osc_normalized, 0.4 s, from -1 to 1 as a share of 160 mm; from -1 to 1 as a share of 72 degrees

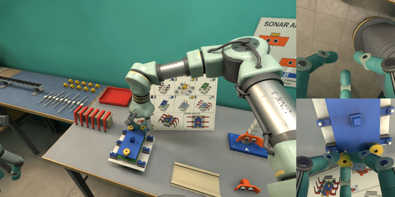R 512 -91 130, 0 -2 -100, 94 34 0, 18, tips 0 -19 146, 15 8 146, -14 8 146. L 343 291 225, 0 -1 -100, 25 -97 1, 30, tips 0 24 147, 20 -12 146, -20 -11 146. Base. Head -13 38. Camera 110 -18 601, 76 -18 -62, -23 -97 0

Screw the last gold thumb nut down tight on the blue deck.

[0.000, 0.000, 0.000, 0.000, 0.000, 0.000, 0.95, 0.000, 0.008, -0.002, 0.010, -0.007, 0.005, 0.000, 0.000, 0.000, 0.000, 0.000, 0.000, 0.000, 0.000, 0.000, 0.56, 0.000, 0.000, 0.000, 0.000, 0.000, 0.000, 0.000, 0.000, 0.000, 0.000, 0.000, 0.000, 0.000, 0.000]
